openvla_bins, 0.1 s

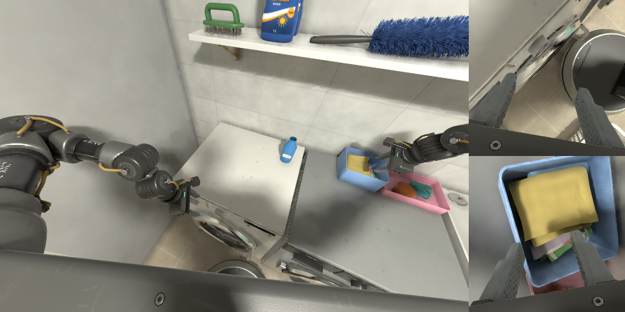R 628 36 676, 1 30 95, 40 -88 27, 51. L -147 188 600, 36 51 78, 13 80 -58, 63. Base. Head 5 50. Camera 1006, 0 -64 -77

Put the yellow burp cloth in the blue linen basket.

133 128 127 126 127 128 127 128 128 128 128 128 128 146 128 128 128 128 128
